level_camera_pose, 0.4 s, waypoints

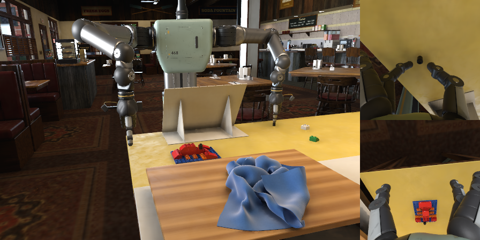R -209 327 997, 0 100 0, -21 0 98, 126, tips 0 -76 145, 23 102 129, 0 73 147, -23 102 129. L 525 405 1465, -1 100 0, -31 0 -95, 30, tips 0 25 145, 23 -103 129, 0 -23 147, -23 -102 129. Base. Camera 450, -1 26 97, 100 3 0
R448582499500600500479500598126t500500500i500500500m500500500r500500500 L631601616499600500469500405030t500500500i500500500m500500500r500500500 B500500500

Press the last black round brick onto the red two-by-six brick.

Rt500501500
